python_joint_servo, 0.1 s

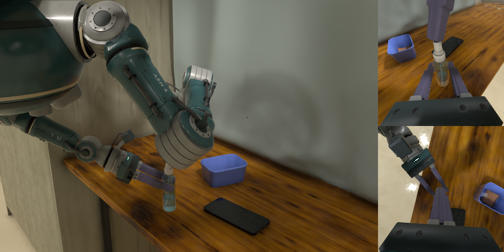R joints -36 34 34 135 67 -92 134, 200 -270 160, 25 34 -90, 80 -60 0, 0. L joints 36 -14 -106 52 -126 -2 -8, 200 -272 75, 8 -90 -44, -100 -9 0, 35. Torso joints 580. Camera -649 -414 546, 94 10 -34, 10 -99 0
right.servo_j([-0.621, 0.591, 0.594, 2.359, 1.164, -1.599, 2.339])
right.gripper.move(0.000)
left.servo_j([0.637, -0.242, -1.853, 0.905, -2.207, -0.033, -0.147])
left.gripper.move(0.035)
torso.move(0.580)

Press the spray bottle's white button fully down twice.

right.servo_j([-0.625, 0.574, 0.564, 2.335, 1.131, -1.571, 2.314])
left.servo_j([0.633, -0.236, -1.845, 0.913, -2.212, -0.027, -0.154])
left.gripper.move(0.025)
